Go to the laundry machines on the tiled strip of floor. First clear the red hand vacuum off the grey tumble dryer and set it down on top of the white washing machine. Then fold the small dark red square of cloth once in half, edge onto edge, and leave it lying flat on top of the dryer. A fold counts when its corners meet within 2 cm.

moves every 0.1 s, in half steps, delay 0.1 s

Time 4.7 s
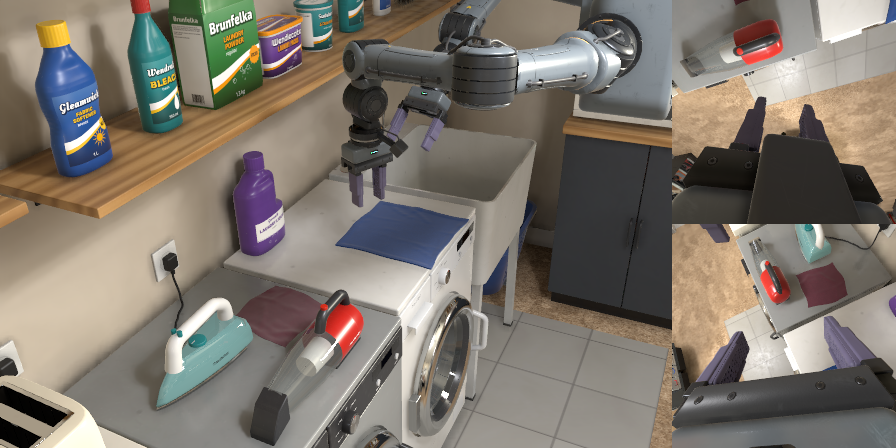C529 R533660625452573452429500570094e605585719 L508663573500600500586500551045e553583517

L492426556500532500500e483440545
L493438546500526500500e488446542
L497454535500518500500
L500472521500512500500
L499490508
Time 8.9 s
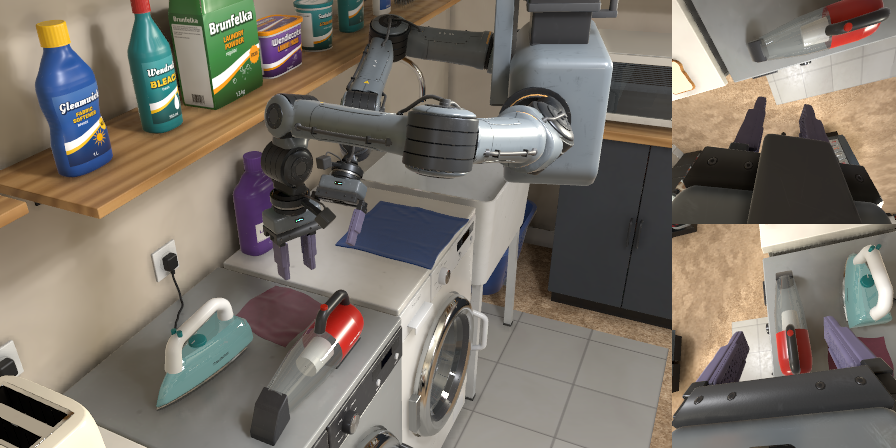C529 R486688563469573439411500546094e526612674 L474677516500600500582500558045e533598474

R502540501e500540500 L500540500e500540500
R500538500e500538500 L500538500e500540500
R500538500e500538500 L500538500e500540500
R500540500e500540500 L500540500e500540500
R500540500e500540500 L500540500e500540500
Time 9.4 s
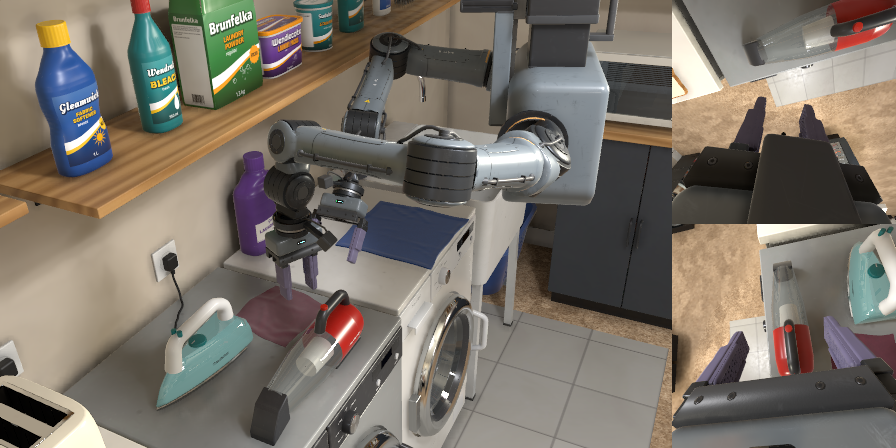C529 R486699563469573439411500546094e526623674 L474688516500600500582500558045e533609474

R500538500e500538500 L500538500e500538500
R500536500e500536500 L500536500e500536500
R500536500e500536500 L500536500e500536500
R500536500e500538500 L500536500e500536500
R500536500e500538500 L500536500e500536500
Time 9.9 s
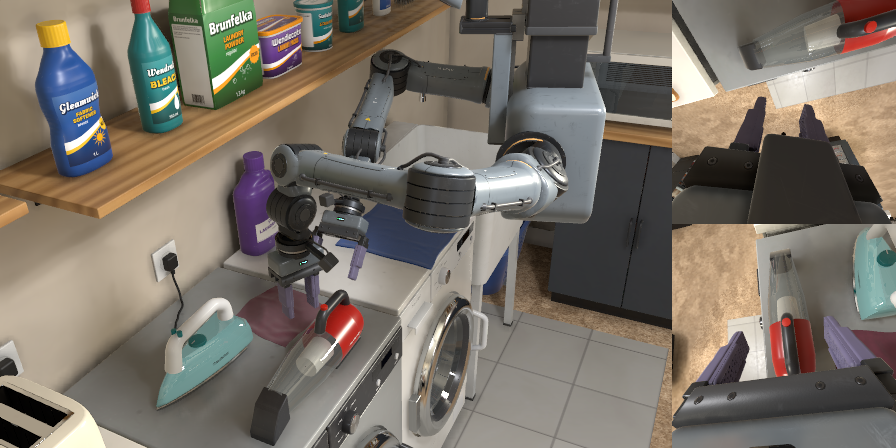C529 R486710563469573439411500546094e526634674 L474698516500600500582500558045e533619474

R500536500e500536500 L500536500e500536500
R500532500e502532501 L500530500e502534501
R500522500e502526501 L500522500e502530501
R500510500e502514501 L500512500e500518500
hold
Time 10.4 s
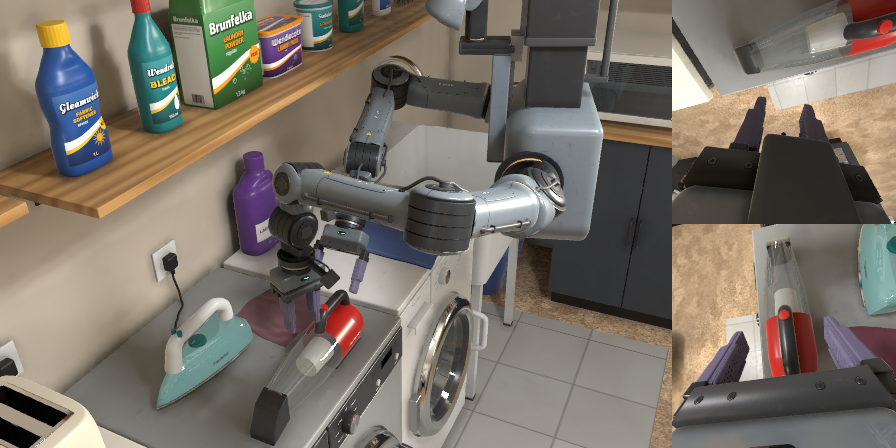C529 R486717563469573439411500546094e527642674 L474705516500600500582500558045e533628474

hold
hold
hold
L500500500
R496510492500500500462
R488524477500502500500
